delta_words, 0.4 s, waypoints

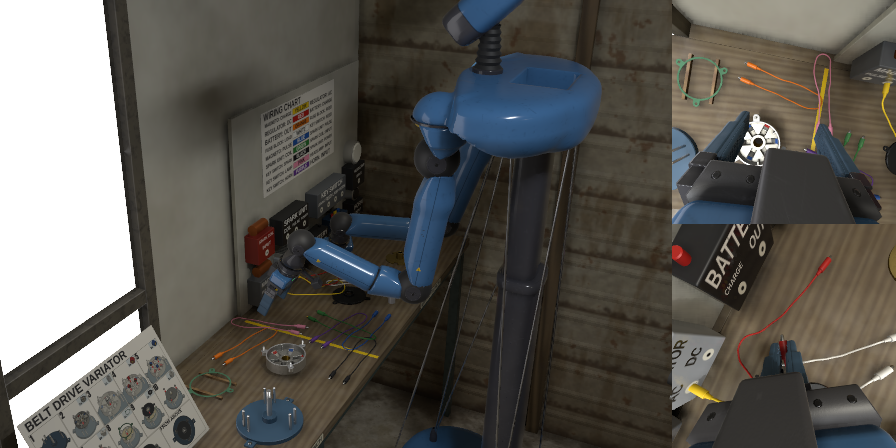R 4 1189 2323, -9 87 49, 98 0 18, 11. L -171 1086 1881, -38 91 19, 44 0 90, 94. Base. Camera 1256, 0 41 91, 100 -1 0

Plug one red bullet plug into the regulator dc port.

R left 34 near 12 ccw 24 close 11 L right 0 B500500500
